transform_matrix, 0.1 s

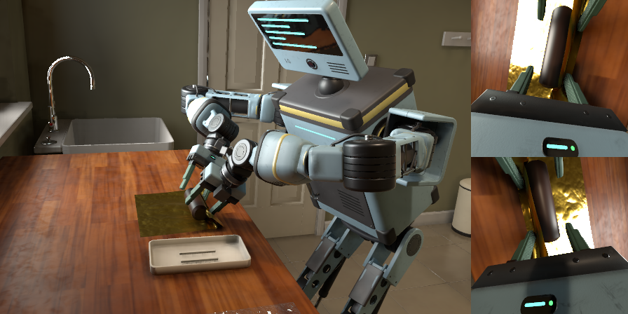R 485 -125 35, 59 27 -76, 81 -23 54, 61. L 516 -24 35, 36 -55 -76, -80 23 -55, 61. Camera 1014 937 495, -51 -81 -29, -85 52 4
right matrix: 0.030 0.808 0.588 0.485 0.934 -0.233 0.272 -0.125 0.356 0.541 -0.762 0.035; gripper: 0.061
left matrix: -0.476 -0.803 0.359 0.516 -0.805 0.233 -0.545 -0.024 0.354 -0.548 -0.758 0.035; gripper: 0.061

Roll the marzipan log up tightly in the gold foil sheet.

right matrix: 0.031 0.809 0.587 0.484 0.933 -0.233 0.272 -0.125 0.357 0.540 -0.762 0.035; gripper: 0.058
left matrix: -0.475 -0.805 0.356 0.515 -0.806 0.235 -0.543 -0.024 0.354 -0.544 -0.761 0.034; gripper: 0.057
